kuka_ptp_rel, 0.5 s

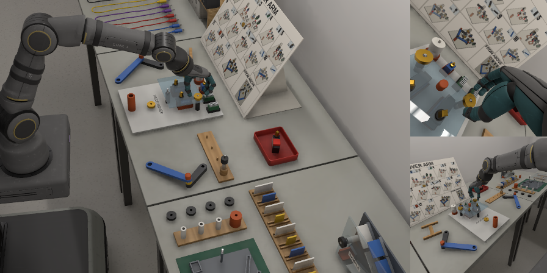R joints -33 19 -34 91 23 38 -20, 573 65 77, 0 -1 -100, 98 17 -1, 36, tips 13 15 105, 18 63 105, 3 63 105. Torso joints 346. Camera 353 -1159 1134, 14 69 -71, 99 -16 4

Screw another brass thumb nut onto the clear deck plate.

PTP_REL {A1 17.21, A2 12.98, A3 10.33, A4 -19.88, A5 14.23, A6 29.22, A7 -43.39}
GRIP(36.0)
SET_torso({t1 0.8})
